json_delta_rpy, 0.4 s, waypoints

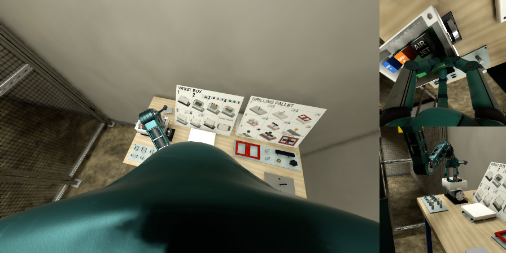R 441 205 146, 0 -1 -100, -96 -29 0, 12, tips 0 -14 151, 11 7 151, -13 8 151. Base. Camera 93 1 853, 45 1 -89, 1 -100 0

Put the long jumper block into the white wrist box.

{"arm": {"position": {"x": 0.0, "y": -0.9, "z": -17.4}, "grip": 0.10, "thumb": {"thumb_x": 0.0, "thumb_y": 23.8, "thumb_z": -15.0}, "index": {"index_x": -27.3, "index_y": -15.6, "index_z": -21.6}, "middle": {"middle_x": 29.0, "middle_y": -20.0, "middle_z": -24.0}}}
